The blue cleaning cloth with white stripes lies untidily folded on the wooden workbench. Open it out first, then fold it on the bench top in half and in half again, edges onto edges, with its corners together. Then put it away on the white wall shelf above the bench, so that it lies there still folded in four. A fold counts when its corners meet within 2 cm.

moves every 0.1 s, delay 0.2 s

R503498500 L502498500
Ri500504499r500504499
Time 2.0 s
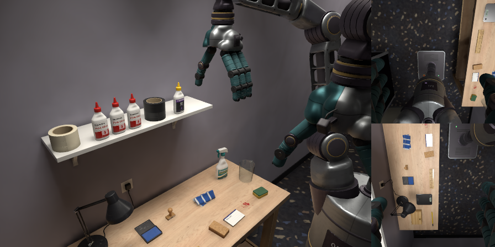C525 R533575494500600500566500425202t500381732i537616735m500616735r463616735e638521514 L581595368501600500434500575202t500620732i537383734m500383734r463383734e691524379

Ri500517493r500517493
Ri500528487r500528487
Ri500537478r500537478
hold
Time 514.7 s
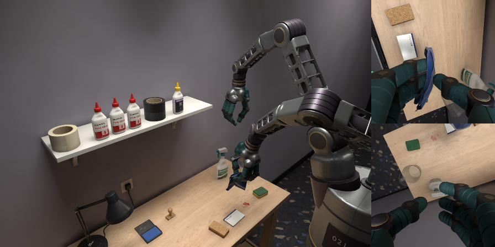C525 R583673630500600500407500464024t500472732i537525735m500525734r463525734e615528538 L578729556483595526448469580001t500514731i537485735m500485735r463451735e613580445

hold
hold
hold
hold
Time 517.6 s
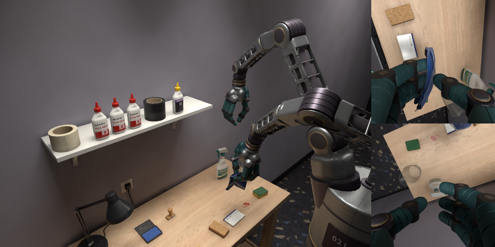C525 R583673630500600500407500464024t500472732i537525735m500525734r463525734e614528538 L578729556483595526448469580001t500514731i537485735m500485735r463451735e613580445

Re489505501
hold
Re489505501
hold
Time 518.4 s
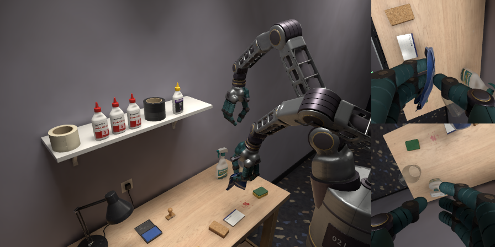C525 R583673630500600500407500464024t500472732i537525735m500525734r463525734e610529536 L578729556483595526448469580001t500514731i537485735m500485735r463451735e613580445

Re487507501
Re485507500
Re484507499
Re485507500
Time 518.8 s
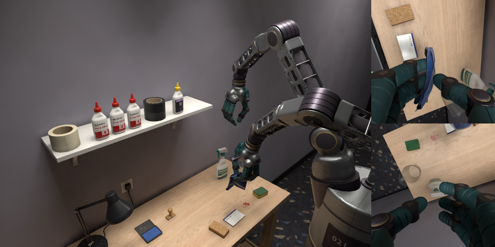C525 R583673630500600500407500464024t500472732i537525735m500525734r463525734e607529535 L578729556483595526448469580001t500514731i537485735m500485735r463451735e613580445

Re484508499 L502499499
Re483509499
Re482509499
Re482510499
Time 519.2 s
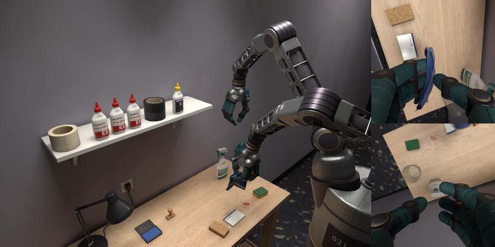C525 R583673630500600500407500464024t500472732i537525735m500525734r463525734e603530533 L578729556483595526448469580001t500514731i537485735m500485735r463451735e613580445

Re481510499
Re480511498
Re479512498
Re478513498
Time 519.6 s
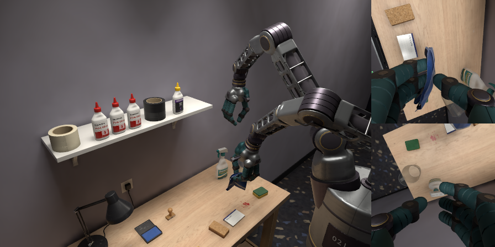C525 R583673630500600500407500464024t500472732i537525735m500525734r463525734e598532532 L578729556483595526448469580001t500514731i537485735m500485735r463451735e613580445

Re478514498
Re477514498
Re476516498
Re475517498
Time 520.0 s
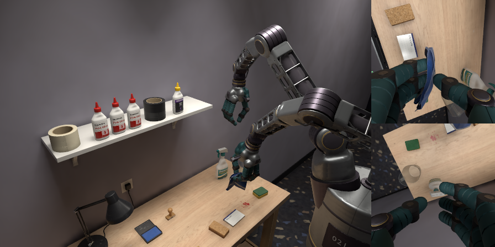C525 R583672630500600500407500464024t500472732i537525735m500525734r463525734e592535530 L578729556483595526448469580001t500514731i537485735m500485735r463451735e613580445

Re475518498
R503499498500498500500e482513498 L500495501
R506498494501491501500e501499499 L495486504502500501500
R511498490501485501500 L491477506503499502500
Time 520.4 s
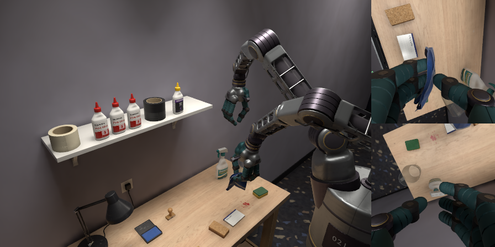C525 R583673630500600500407500464024t500472732i537525735m500525734r463525734e584539527 L578729556483595526448469580001t500514731i537485735m500485735r463451735e613580445

R513496488501482501500 L490472507504499503500
R513496487501482502500 L490473508504499503500
R511496489502483502500 L489475508504499503500
R511497489502483501500 L488474509504498503500
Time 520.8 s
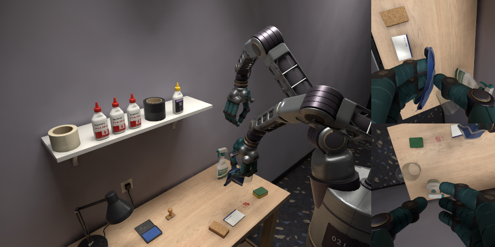C525 R585673627499600501415500447024t500472732i537525735m500525734r463525734e590534525 L574721558480594529448465578001t500514731i537485735m500485735r463451735e614576442

R511497488501483501500 L488474509505498503500
R511496488501482501500 L488474509505499504500
R511496488501482501500e519491500 L489473507504499504500
R511496487501483501500e519492500 L490472507504499503500
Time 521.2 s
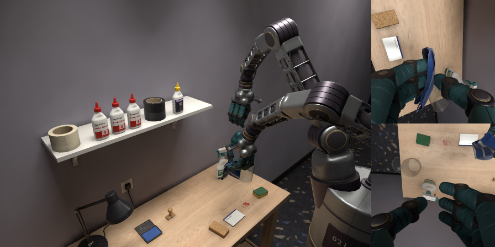C525 R589672622496600503432499427024t500472732i537526735m500525734r463525734e603526524 L569711562476591534448458575001t500514731i537485735m500485735r463451735e615573441

R512495487501483501500 L489473507505499503500
R512494487501483502500 L488473507505499503500
R512494485500483502500 L490473507504499504500
R513494484500483502500e541493505 L492472506504499504500
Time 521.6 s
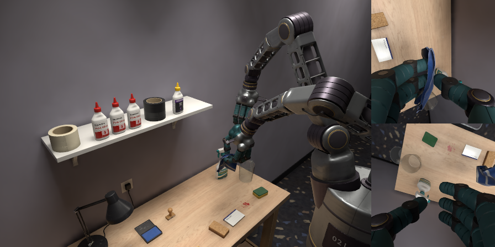C525 R593672618494600504453500412024t500472732i537526735m500525734r463525734e617520524 L563701566472588539449452571001t500514731i537485735m500485735r463451735e617568438

R514494482500483503500e545494505 L492472506504498503500
R515493480499483505500e546496505 L491471505504498503500
R515494480499483505500e547499506 L492472505504499503500
R513494480499483505500e547503507 L492472505504499504500
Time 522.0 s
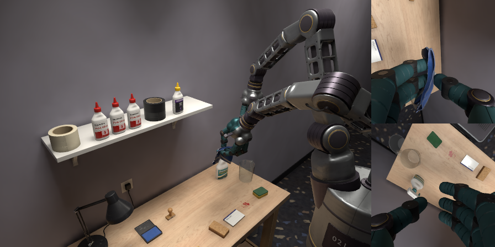C525 R597670613490599503478500402024t500472732i537526735m500525734r463525734e640516526 L558689569467584543450446567001t500514731i537485735m500485735r463451735e619564437

R512494481499483505500e549506509 L491472506504499504500
R512494482498483504500e553510511 L491472506504499503500
R512495483498483504500e556514514 L491471505504499503500
R512495482498483504500e556518514 L491471505504499503500
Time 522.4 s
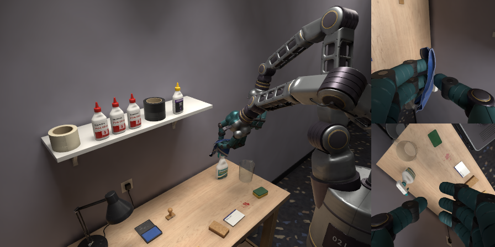C525 R602668605482598499504500400024t500472732i537526735m500525734r463525734e663516527 L554678571463580547451440564001t500514731i537485735m500485735r463451735e622560436

R512494482499483505500e556521514 L491471505505499503500
R511495484499486504500e548521513 L492476504504499503500
R507497490499492503500e525514511 L496485502
Re505506508
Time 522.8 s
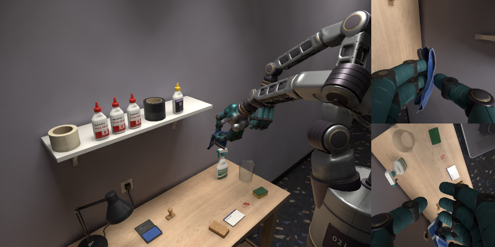C525 R607666598477597494529500404024t500472732i537526735m500525734r463525734e688523530 L549667574459576551453435559001t500514731i537485735m500485735r463451735e623557434

L499499499
R499498500499500499500
hold
L502498498
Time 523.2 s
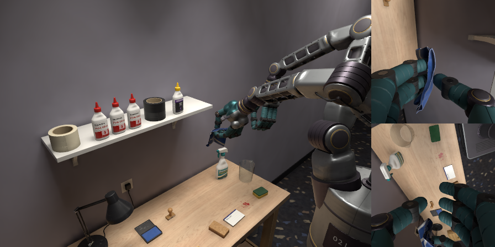C525 R608666596475596491536501407024t500472732i537526735m500525734r463525734e696526531 L548663575458574552454433558001t500514731i537485735m500485735r463451735e624556434

hold
hold
R501498497
R501498497 L501499498
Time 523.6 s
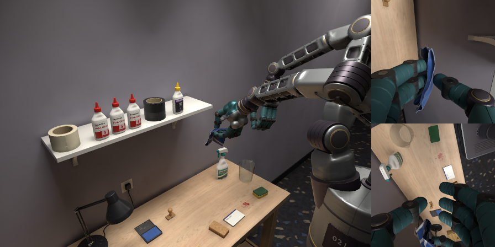C525 R608666596476597491536500407024t500472732i537526735m500525734r463525734e695526531 L548663575458574552454433558001t500514731i537485735m500485735r463451735e624556434

hold
R501498498
hold
hold
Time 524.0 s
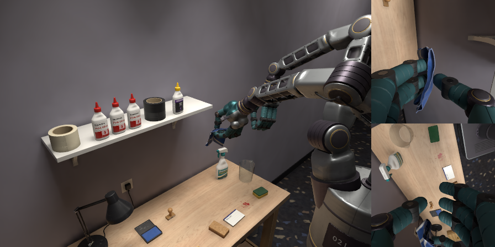C525 R608666595476597491536500407024t500472732i537526735m500525734r463525734e695526531 L548663575457574552454433558001t500514731i537485735m500485735r463451735e624556434

hold
hold
hold
hold
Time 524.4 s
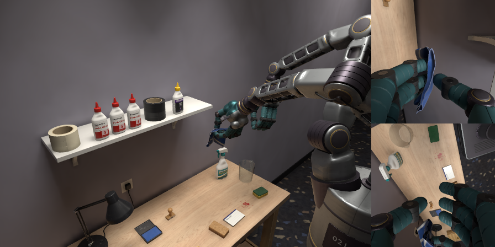C525 R608666595476597491536500407024t500472732i537526735m500525734r463525734e695526531 L548663575458574552454433558001t500514731i537485735m500485735r463451735e624556433

hold
hold
hold
hold
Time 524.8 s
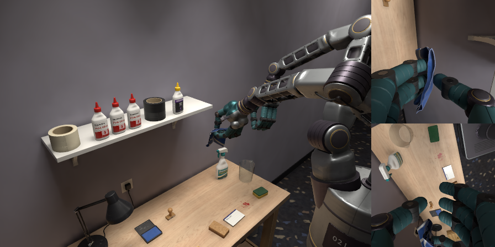C525 R608666595476597491536500407024t500472732i537526735m500525734r463525734e695526531 L548663575458574552454433558001t500514731i537485735m500485735r463451735e624556433

hold
hold
Lr500502501
hold
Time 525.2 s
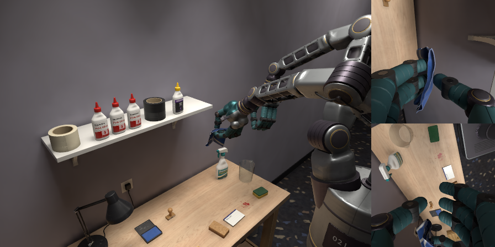C525 R608666595476597491536500407024t500472732i537526735m500525734r463525734e695526531 L548663575458574552454433558001t500514731i537485735m500485735r463451735e624556433

hold
Lr500502501
Lr500502501
Lr500502501
Lr500502501
Lr500502501
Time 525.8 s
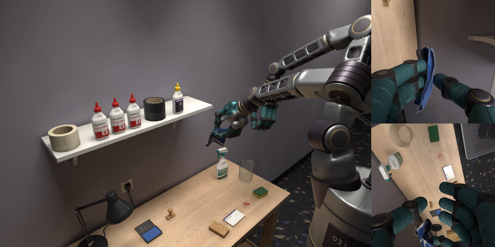C525 R608666595476597491536500407024t500472732i537526735m500525734r463525734e695526531 L548663575458574552454433558001t500514731i537485735m500485735r463453736e624556433

Lr500502501
Lr500502501
Lr500503501
Lr500503500
Lr500504500
Lr500504500
Lr500504500
L501498499r500504500
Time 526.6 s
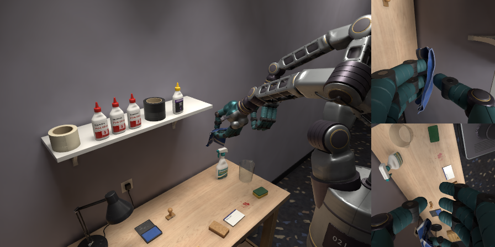C525 R608666595476597491536500407024t500472732i537526735m500525734r463525734e695526531 L548663575458574552454433558001t500514731i537485735m500485735r463458738e624556433

Lr500505500
hold
L501499499r500505499
Lr500505499
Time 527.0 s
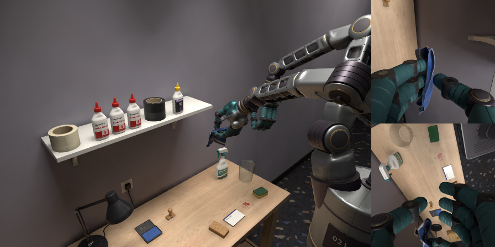C525 R608666595476597491536500407024t500472732i537526735m500525734r463525734e695526531 L548663575458574552454433558001t500514731i537485735m500485735r463463738e624556433

Lr500505499
Lr500504500
L501498498502500501500r500504500
L501498498503500503500r500504500
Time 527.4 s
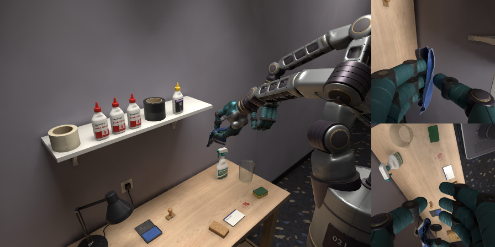C525 R608666595476597491536500407024t500472732i537526735m500525734r463525734e695526531 L548663575458574552454433558001t500514731i537485735m500485735r463468737e624556434

L502498498504500503500r500505499
L503498498504500503500r500505499e512489510
L502498498504500503500r500505499
L503498498503500503500m500506498r500504499
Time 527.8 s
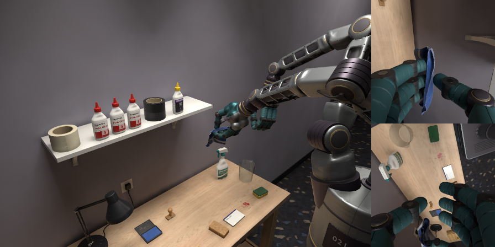C525 R608666595476597491536500407024t500472732i537526735m500525734r463525734e695526531 L548663575456571554456430555001t500514731i537485735m500485735r463473737e627553434

L502499498503499503500r500504499
L502500497503499503500r500504499
L503501497503500503500r500504499e493506495
L502499496504500503500r500504499e486512488
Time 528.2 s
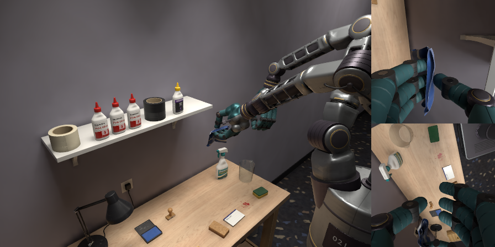C525 R608666595476597491536500407024t500472732i537526735m500525734r463525734e695526531 L548663575453566558458425551001t500515731i537485735m500485735r463478736e632548437

L502500496504500503500r500504499
L501499498504500503500
Lr500503500
hold
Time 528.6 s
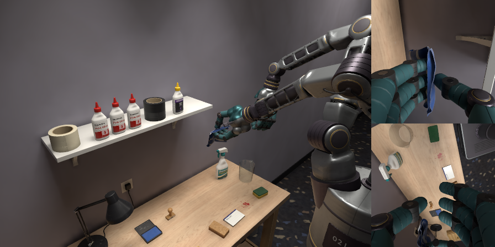C525 R608666595476597491536500407024t500472732i537526735m500525734r463525734e695526531 L548663574449561561462421548001t500515731i537485735m500486735r463482735e628551432

L502498500r500501500
hold
hold
hold
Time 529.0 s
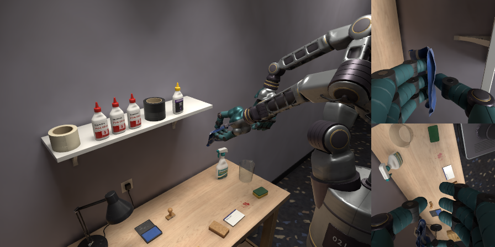C525 R608666595476597491536500407024t500472732i537526735m500525734r463525734e695526531 L548663574449559562463419546001t500515731i537485735m500486735r463484735e625554429

hold
hold
hold
hold
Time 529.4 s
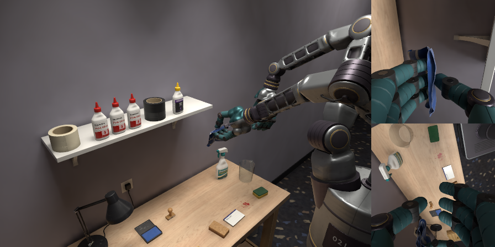C525 R608666595476597491536500407024t500472732i537526735m500525734r463525734e695526531 L548663574449559562463419546001t500515731i537485735m500486735r463484735e625554429

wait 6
Lr500498500
hold
Lr500497500
Lr500497500
Lr500497500
Lr500496501
Lr500496501
Lr500496501
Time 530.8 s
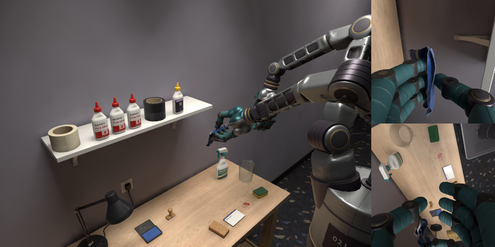C525 R608666595476597491536500407024t500472732i537526735m500525734r463525734e695526531 L548663574449559562463419546001t500515731i537485735m500486735r463480735e625554429

Lr500496500
hold
Lr500496500
Lr500496501
Lr500495501
Lr500496501
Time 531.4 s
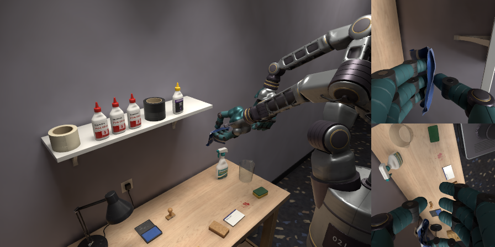C525 R608666595476597491536500407024t500472732i537526735m500525734r463525734e695526531 L548663574449559562463419546001t500515731i537485735m500486735r463474736e625554429

Lr500496501
Lr500496501
Lr500496500
hold
Lr500497500
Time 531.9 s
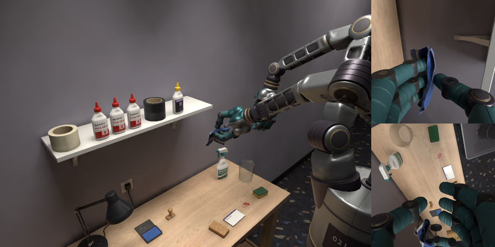C525 R608666595476597491536500407024t500472732i537526735m500525734r463525734e695526531 L548663574449559562463419546001t500515731i537485735m500486735r463468737e625554429

Lr500496500
hold
Lr500496500
Lr500496501
Lr500496501
Lr500496501
Lr500497500
Lr500497500
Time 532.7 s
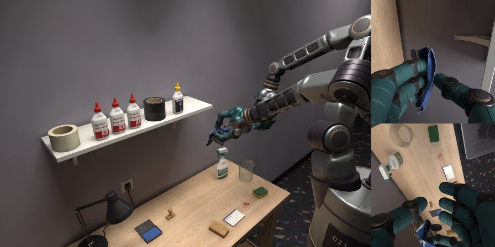C525 R608666595476597491536500407024t500472732i537526735m500525734r463525734e695526531 L548663574449559562463419546001t500515731i537485735m500486735r463460738e625554429

Lr500497500
Lr500497500
Lr500497500
Lr500497500
Lr500497500
Lr500497500
Lr500497500
Lr500497500
Lr500497500
Lr500497500
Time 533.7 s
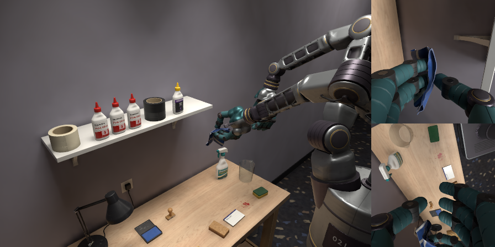C525 R608666595476597491536500407024t500472732i537526735m500525734r463525734e695526531 L548663574449559562463419546001t500515731i537485735m500486735r463450738e625554429

Lr500497500
Lr500497500
Lr500497500
Lr500497500
Lr500497500
Lr500497500
hold
Lr500497500
Lr500497499
hold
Lr500497499
Lr500496500
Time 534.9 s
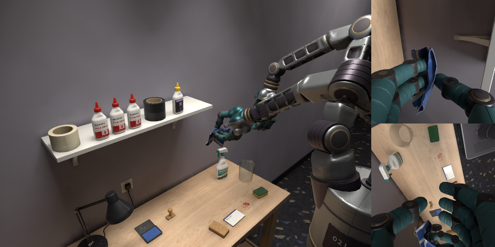C525 R608666595476597491536500407024t500472732i537526735m500525734r463525734e695526531 L548663574449559562463419546001t500515731i537485735m500486735r463442737e625554429

Lr500496500
Lr500496500
Lr500496500
Lr500496500
Lr500496500
Lr500497499
Lr500497499
Lr500497499
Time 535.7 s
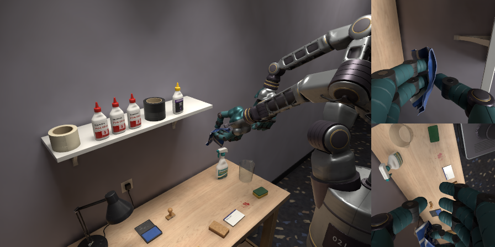C525 R608666595476597491536500407024t500472732i537526735m500525734r463525734e695526531 L548663574449559562463419546001t500515731i537485735m500486735r463434737e625554429

Lr500506500
Lr500504501
hold
Lr500503501
Lr500504500
